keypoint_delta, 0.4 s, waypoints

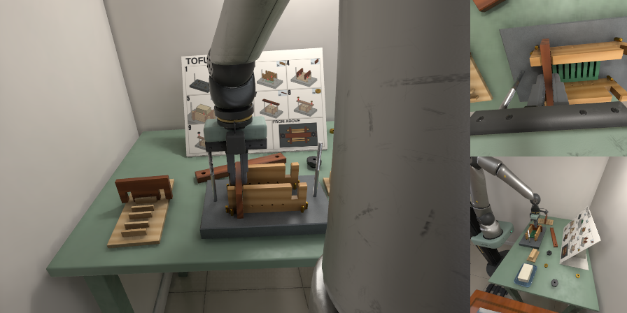R -11 306 446, 0 100 0, 100 0 0, 11. Base. Camera 1156, -3 50 87, 100 6 0

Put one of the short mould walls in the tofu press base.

R499500500475500500525500500
